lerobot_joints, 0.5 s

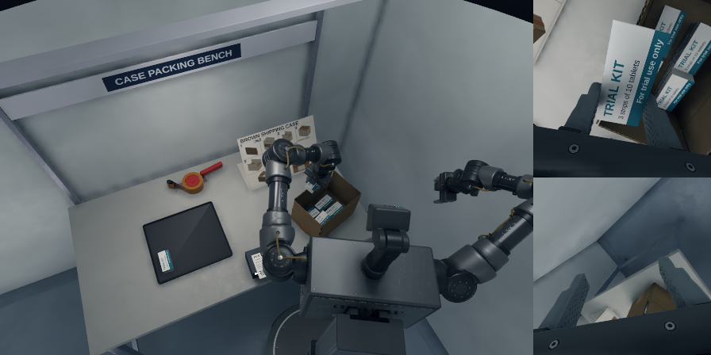R joints -44 136 28 121 -43 -5 65, 525 -371 371, 38 0 -93, -93 0 -38, 80. L joints 98 9 -116 84 -71 2 -50, 581 131 249, 11 11 -99, -56 -81 -16, 46. Torso joints 856. Base. Camera -330 277 1649, 55 4 -83, 10 -100 2
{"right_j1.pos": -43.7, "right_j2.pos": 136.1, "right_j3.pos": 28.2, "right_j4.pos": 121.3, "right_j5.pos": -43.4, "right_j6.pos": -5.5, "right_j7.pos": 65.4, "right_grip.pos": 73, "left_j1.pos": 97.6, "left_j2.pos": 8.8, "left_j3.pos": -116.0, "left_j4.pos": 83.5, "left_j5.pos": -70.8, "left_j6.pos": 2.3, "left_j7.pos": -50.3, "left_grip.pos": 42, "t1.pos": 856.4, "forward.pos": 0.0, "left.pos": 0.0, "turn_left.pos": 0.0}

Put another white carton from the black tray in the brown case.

{"right_j1.pos": -43.4, "right_j2.pos": 136.5, "right_j3.pos": 28.4, "right_j4.pos": 121.3, "right_j5.pos": -43.6, "right_j6.pos": -5.1, "right_j7.pos": 65.8, "right_grip.pos": 73, "left_j1.pos": 99.5, "left_j2.pos": -3.2, "left_j3.pos": -119.5, "left_j4.pos": 77.1, "left_j5.pos": -68.7, "left_j6.pos": 7.9, "left_j7.pos": -52.1, "left_grip.pos": 35, "t1.pos": 854.0, "forward.pos": 0.0, "left.pos": 0.0, "turn_left.pos": 0.0}
